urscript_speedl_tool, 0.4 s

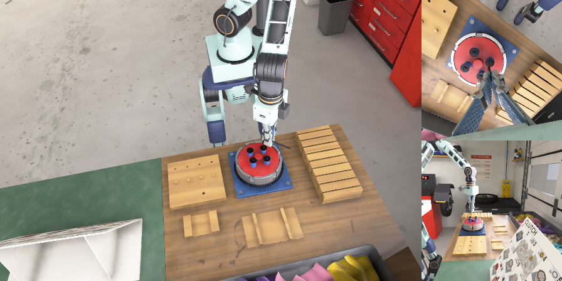R 88 748 588, 0 100 -1, 55 0 83, 3. Base. Camera 903, -10 77 62, 99 13 0

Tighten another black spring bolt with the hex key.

speedl(in_tool([0.012, -0.033, -0.008, -0.01, 0.01, -0.93]), a=5)
rq_move(255)
set_base([0.000, 0.000, 0.000])
